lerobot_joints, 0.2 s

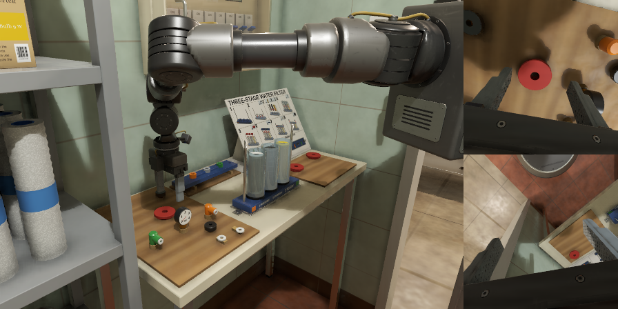R joints 139 24 -85 138 -66 47 -142, 291 -125 423, 0 0 -100, 0 100 0, 110. L joints 99 77 -124 88 -65 4 -141, 393 625 71, 0 -1 -100, -88 -48 1, 76. Torso joints 756. Base. Camera -445 726 481, 89 -30 -34, -31 -95 1
{"right_j1.pos": 138.8, "right_j2.pos": 23.6, "right_j3.pos": -84.6, "right_j4.pos": 138.4, "right_j5.pos": -66.2, "right_j6.pos": 46.7, "right_j7.pos": -142.5, "right_grip.pos": 100, "left_j1.pos": 99.3, "left_j2.pos": 77.4, "left_j3.pos": -124.0, "left_j4.pos": 87.5, "left_j5.pos": -65.2, "left_j6.pos": 3.5, "left_j7.pos": -140.9, "left_grip.pos": 69, "t1.pos": 755.6, "forward.pos": 0.0, "left.pos": 0.0, "turn_left.pos": 0.0}

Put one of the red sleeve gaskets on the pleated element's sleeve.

{"right_j1.pos": 138.8, "right_j2.pos": 23.7, "right_j3.pos": -84.6, "right_j4.pos": 138.4, "right_j5.pos": -66.3, "right_j6.pos": 46.7, "right_j7.pos": -142.6, "right_grip.pos": 100, "left_j1.pos": 98.1, "left_j2.pos": 77.7, "left_j3.pos": -124.2, "left_j4.pos": 84.3, "left_j5.pos": -63.9, "left_j6.pos": 4.3, "left_j7.pos": -144.0, "left_grip.pos": 69, "t1.pos": 755.6, "forward.pos": 0.0, "left.pos": 0.0, "turn_left.pos": 0.0}
